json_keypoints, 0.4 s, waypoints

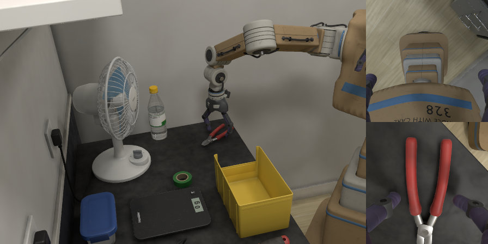R 256 -578 774, 0 0 -100, 10 99 0, 67, tips 0 -42 146, 0 42 146. L 281 -41 1123, 0 0 -100, 0 -100 0, 126, tips 0 75 146, 0 -74 147. Camera 1346 39 1565, -70 -50 -51, -54 84 -8
{"right": {"points": [256.8, -578.7, 893.9, 252.0, -621.8, 773.8, 261.0, -534.9, 774.0], "thumb": [0.0, -42.4, 146.2], "index": [0.0, 41.6, 146.5]}, "left": {"points": [281.4, -41.1, 1243.3, 281.2, -113.9, 1123.1, 281.2, 32.2, 1123.4], "thumb": [0.0, 74.6, 146.0], "index": [0.0, -74.1, 146.5]}}

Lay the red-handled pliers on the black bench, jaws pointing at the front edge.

{"right": {"points": [256.8, -578.9, 886.0, 252.3, -621.2, 766.0, 261.2, -536.4, 766.1], "thumb": [0.0, -39.5, 146.2], "index": [0.0, 38.8, 146.5]}, "left": {"points": [281.1, -40.7, 1243.4, 280.9, -113.7, 1123.3, 280.9, 32.4, 1123.5]}}
